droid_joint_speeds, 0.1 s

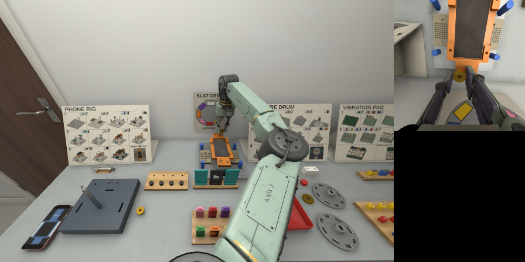R joints 44 101 -82 62 -84 102 -164, 847 -137 133, 0 0 -100, -7 100 0, 27. Torso joints 612. Base. Head 0 36. Camera 244 0 558, 81 0 -59, 0 -100 0

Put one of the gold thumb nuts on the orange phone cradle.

[0.02, -0.05, -0.03, 0.06, -0.02, -0.05, 0.18, 0.84, 0.000, 0.000, 0.000, 0.00, 0.00, 0.00]
